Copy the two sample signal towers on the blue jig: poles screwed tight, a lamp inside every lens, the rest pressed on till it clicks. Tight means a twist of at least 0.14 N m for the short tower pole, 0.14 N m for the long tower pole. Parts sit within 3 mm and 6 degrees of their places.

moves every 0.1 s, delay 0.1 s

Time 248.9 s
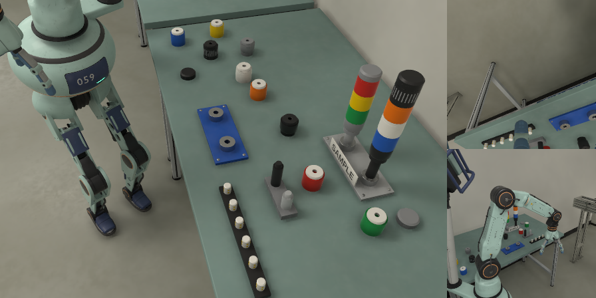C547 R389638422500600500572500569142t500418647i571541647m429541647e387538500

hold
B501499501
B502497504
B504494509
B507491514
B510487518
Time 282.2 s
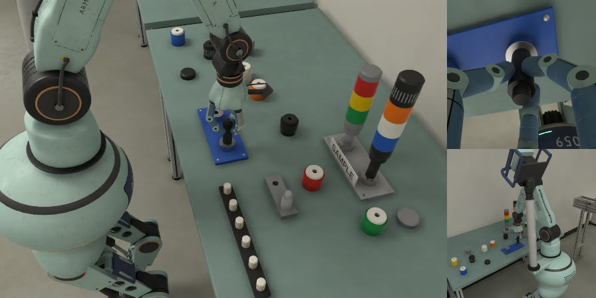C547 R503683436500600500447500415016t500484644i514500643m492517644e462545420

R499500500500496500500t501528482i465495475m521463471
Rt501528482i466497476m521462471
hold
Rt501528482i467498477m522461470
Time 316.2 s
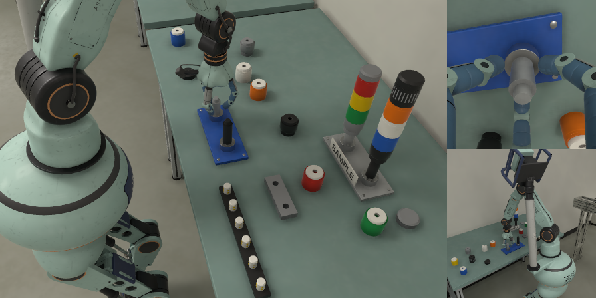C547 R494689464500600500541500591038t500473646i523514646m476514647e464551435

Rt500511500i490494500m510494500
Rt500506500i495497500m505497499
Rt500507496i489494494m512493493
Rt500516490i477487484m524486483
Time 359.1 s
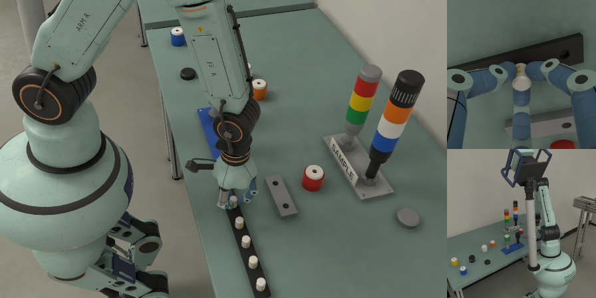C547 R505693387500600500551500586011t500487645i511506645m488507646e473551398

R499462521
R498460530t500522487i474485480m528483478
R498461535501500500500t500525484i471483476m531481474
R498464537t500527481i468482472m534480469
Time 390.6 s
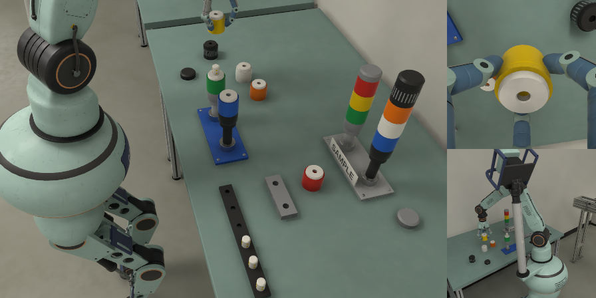C547 R494652510500600501551499586041t500473646i526516646m476515646e446543454

R500484451
R499484449
R498485448
R498487448
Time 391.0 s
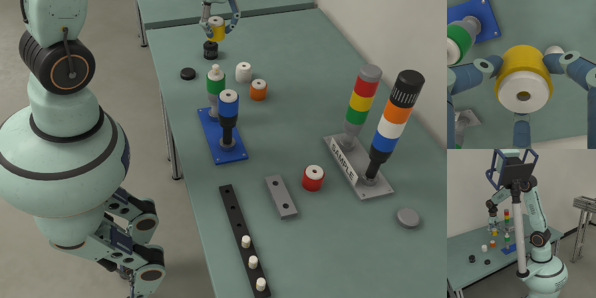C547 R494645489500600501551499586041t500473646i526515646m476515646e437537441

R500492452
R501498459
R502505473
R502509486
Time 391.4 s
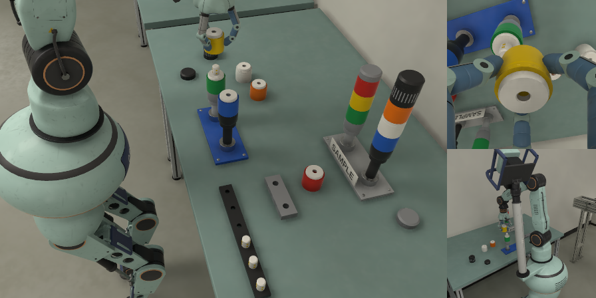C547 R493642468500600501551499586041t500473646i526515646m476515646e428534433

R502507494
hold
hold
hold
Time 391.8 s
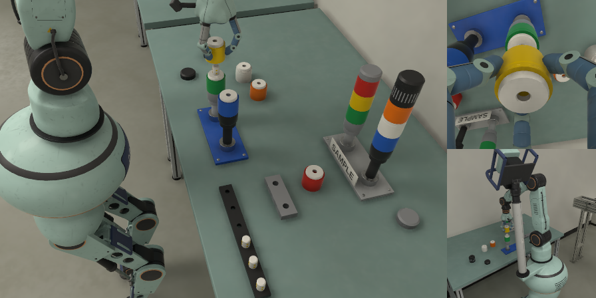C547 R494645464500600500551500586041t500473646i526515646m476515646e429534433

R501506500
R501513499
R502517500
R503517501
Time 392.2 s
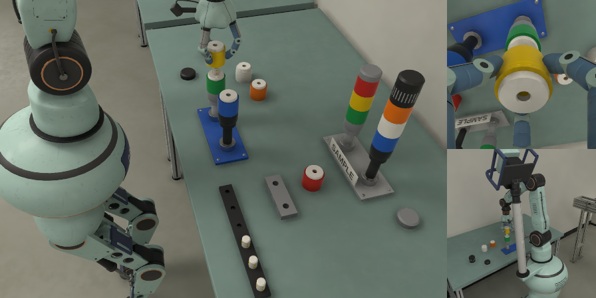C547 R495649464500600500551500586041t500473646i526515646m476515646e432535434

R502517501
R501516500
R500512499
R500507499
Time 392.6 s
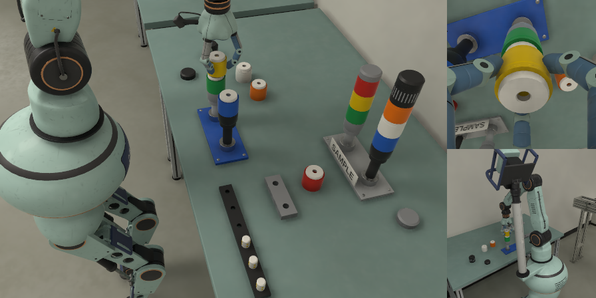C547 R495656464500600500551500586041t500473646i526515646m476515646e436536436

R499504500
R499505501
R500506501
R500505500
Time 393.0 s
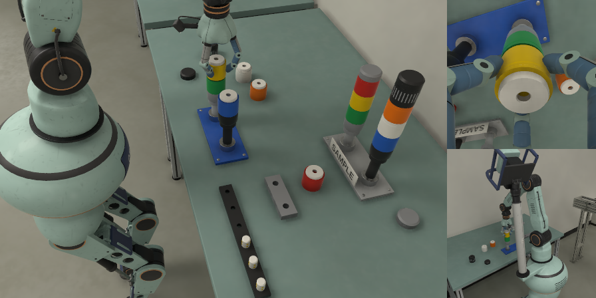C547 R495658464499600500551501586041t500473645i526515646m476515645e437537437

R500504500
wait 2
Rt500517494i478487490m521487490
R502502501t500501500i499500500m501500500
Rt500498500i501501500m498501500
R501500501t500497499i503502500m497502500
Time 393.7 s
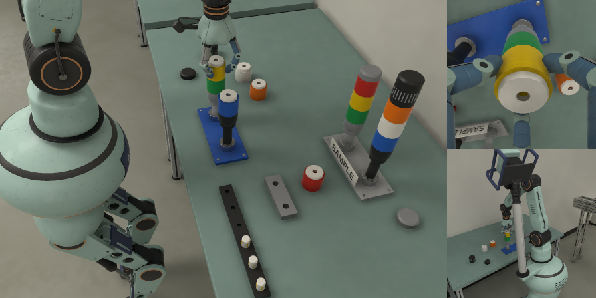C547 R495658464500600500551500586043t500471646i527515646m475515646e438537437

R500491501t500491500i507505500m492505500
R499479500t500490500i508505500m492505500
R499465497i505503501m494503501
R501457492t500497501
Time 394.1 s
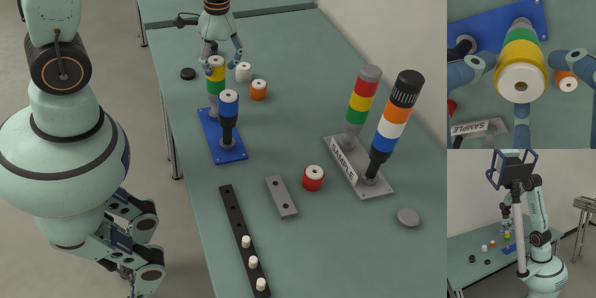C547 R495654465500600500551500586059t500463646i533519646m469519646e435536435

R503461479i499500500
R507471465t500501500m499500500
R508487454t500501500
R509501449
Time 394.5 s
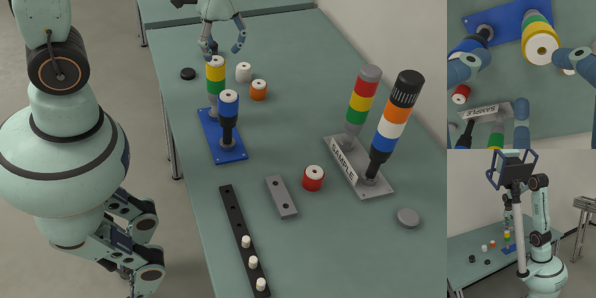C547 R496638456500600500551500586064t500460647i535520647m466520647e424534430

R508511448
R508516449
R508520449
R509522447
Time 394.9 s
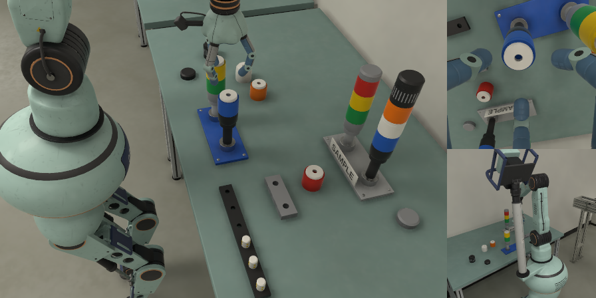C547 R500641434500600501551499586064t500460647i534520646m465520647e425534431

R508523449
R507524450
R507526450
R508527450
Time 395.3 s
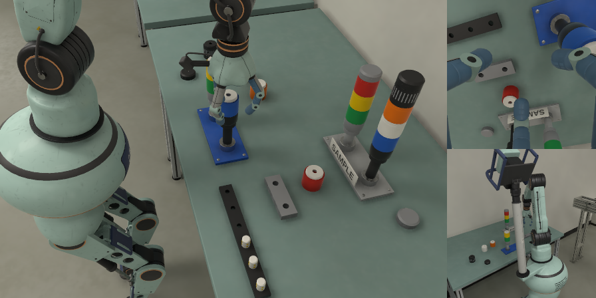C547 R503650412500600501551499586064t500460647i534520646m465520647e436536428

R508529451
R508530452
R507531454
R507531456
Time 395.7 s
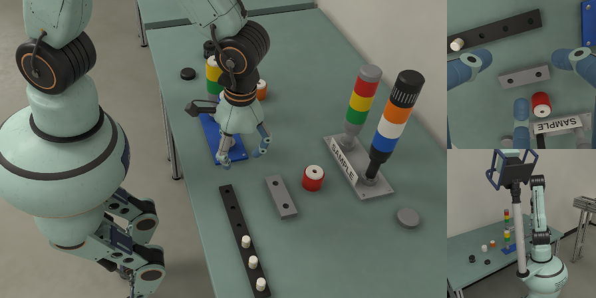C547 R507664388499600501551500586064t500460647i534520646m465520647e453543416

R507533457
R507534459
R507532464
R505529469
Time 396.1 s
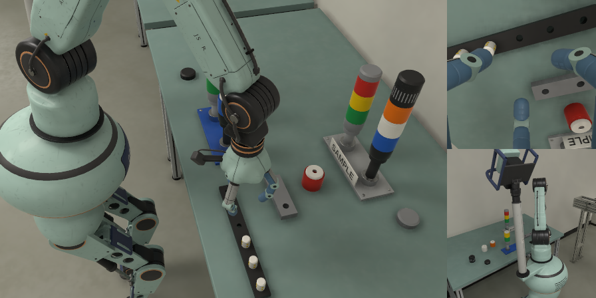C547 R510676372499600501551500586064t500460647i534520646m465520647e462550407

R503524479
R501518488
R501509495
R500503499
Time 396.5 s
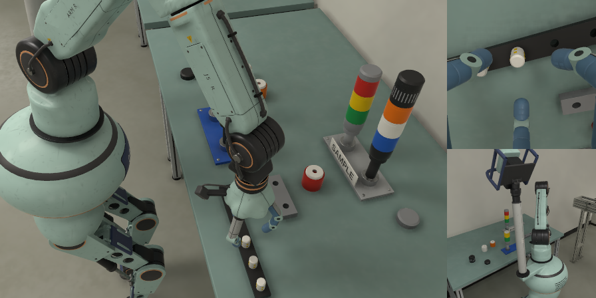C547 R512686363499600500551500586064t500460647i534520646m465520647e469557399

hold
hold
R500506499t500506500i495497500m505497500
R501512498t500512500i490494500m510494500
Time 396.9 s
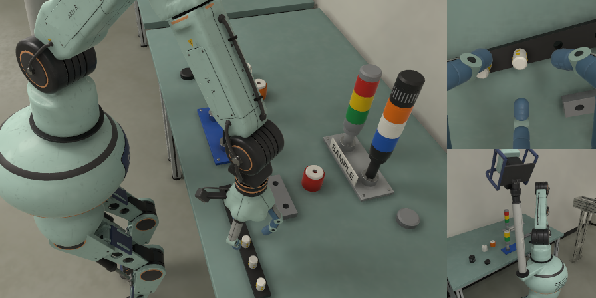C547 R512687362500600500551500586063t500460647i534520646m465520647e469558398

R500515498t500512500i490494500m510494500
R500516500i491494500m510494500
R500514500t500509497i490494496m511494496
R501509500t500503500i497498500m504498500
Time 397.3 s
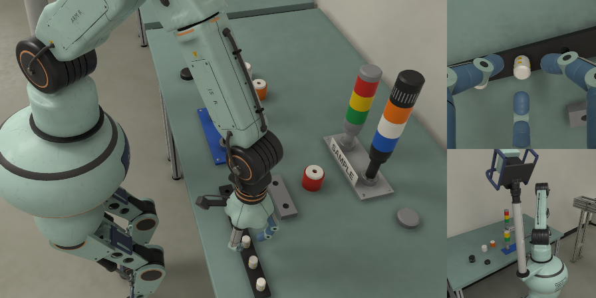C547 R512693362500600500551500586040t500473647i524514646m475514647e472561396

R500505500t500509497i490494496m511494496
Rt500518492i479488488m521488488
R500500500t500503499i497498499m503498499
Rt500492504i509505505m491505505
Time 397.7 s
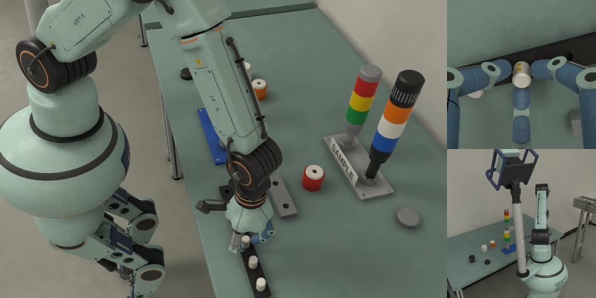C547 R512696362500600500551500586013t500484643i512507642m489507642e473563395

Rt500497502i503501503m498501502
Rt500513494i484491491m517491490
Rt500527484i468482476m532481475
Rt500498502i500501503m496502503
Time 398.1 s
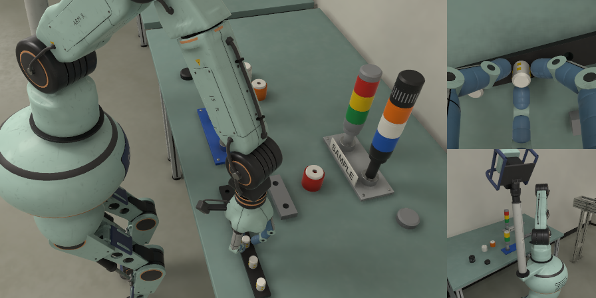C547 R512696362500600500551500586015t500483644i514508644m488507643e473563395

Rt500506498i491495496m508496497
Rt500518490i478487484m522488485
R500498500t500527482i469481471m532482471
R500490499i469482473
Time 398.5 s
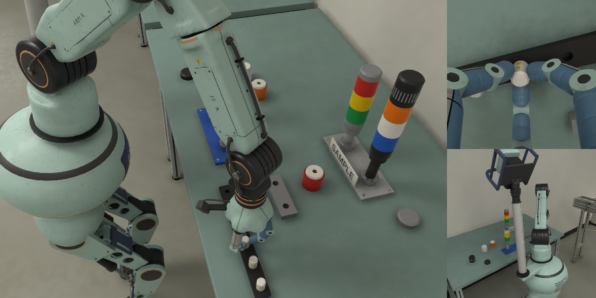C547 R512696362500600500551500586012t500484644i512507644m489506644e473563395

R499480501m530483473
R498471512t500525484i470483474m530483474
R497466524
R495465534
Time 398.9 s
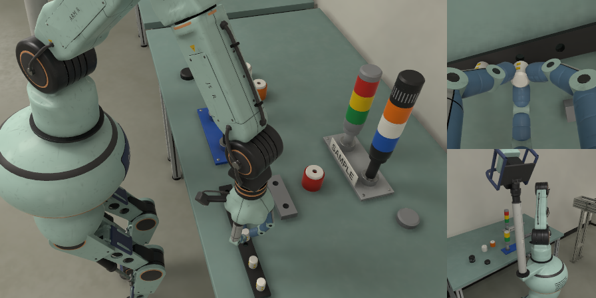C547 R512688364500600500551500586011t500485644i511506643m490506643e469558399

R493465539501500500500
R494466541
R495468541
R495469542
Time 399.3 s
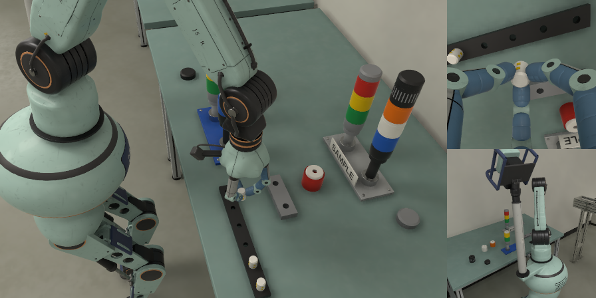C547 R509672380501600500551500586011t500485644i511506643m490506643e458546412

R495469544
R495469545
R494470545
R494471546
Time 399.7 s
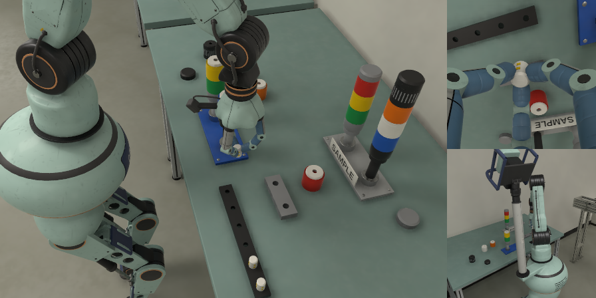C547 R507659398501600499551500586011t500485644i511506643m490506643e446539423

R495472545
R495474546
R495476547
R495484545
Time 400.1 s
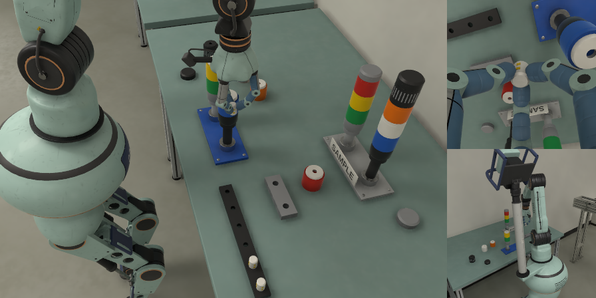C547 R504646418500600499551500586011t500485644i511506643m490506643e433535429

R495493539
R496504525
R498510511
R500508504
